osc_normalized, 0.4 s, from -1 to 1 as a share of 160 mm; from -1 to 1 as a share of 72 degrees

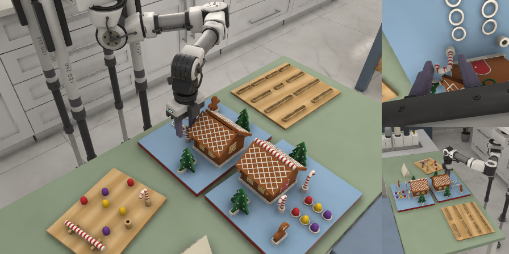R 661 -21 79, 0 -1 -100, -5 100 -1, 42. Base. Camera 1234 -487 781, -56 47 -68, 65 76 0

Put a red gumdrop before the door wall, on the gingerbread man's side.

[-0.001, -0.001, 0.138, 0.004, -0.004, 0.000, 0.24, 0.000, 0.000, 0.000]
